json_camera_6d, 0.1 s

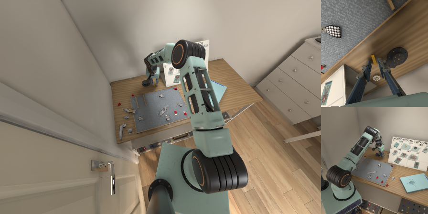R -52 -213 941, 3 28 96, -99 -10 6, 26. Base. Camera 730, 0 -52 -86
{"arm": {"position": [-0.052, -0.213, 0.941], "rotation": [-0.108, 0.955, -0.278, -0.994, -0.095, 0.059], "gripper": 0.026}, "base": [0.000, 0.000, 0.000]}

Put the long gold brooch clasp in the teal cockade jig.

{"arm": {"position": [-0.052, -0.209, 0.947], "rotation": [-0.108, 0.955, -0.276, -0.994, -0.095, 0.059], "gripper": 0.026}, "base": [0.000, 0.000, 0.000]}
